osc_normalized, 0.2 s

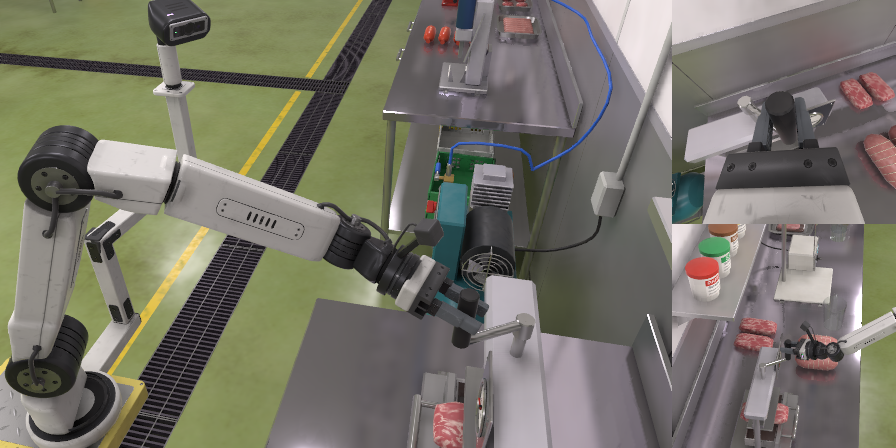R 685 94 1272, 93 -26 -26, -27 -96 0, 24. Camera 620 -407 1772, -17 78 -60, 98 22 0

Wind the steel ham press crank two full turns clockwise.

[-0.034, 0.062, 0.000, 0.000, 0.000, 0.000, 0.99]
